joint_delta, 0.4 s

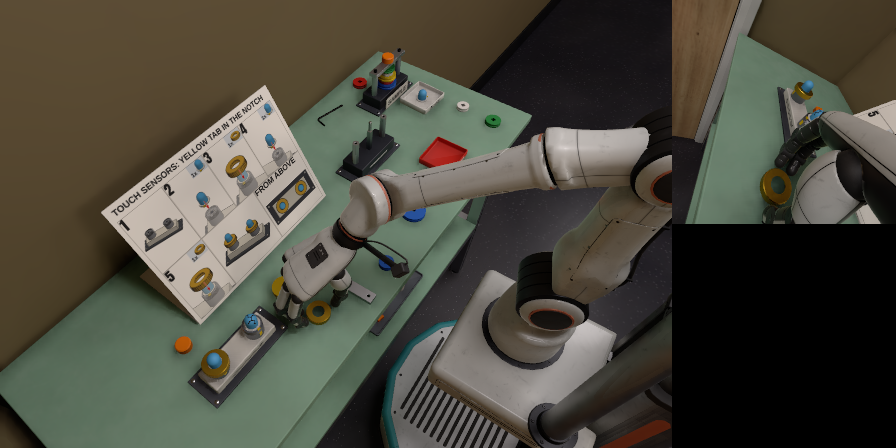R joints -19 -11 135 34 40 -84, 425 234 871, 0 0 -100, 50 87 0, 55, tips 21 28 176, 34 104 178, 8 104 178, -14 57 86, -31 56 79. Torso joints 383. Camera 134 556 1749, 35 -47 -81, -82 -57 -2

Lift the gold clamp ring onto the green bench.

R497488491473513530501t501500500i500500500m501500500r500500507l501500504
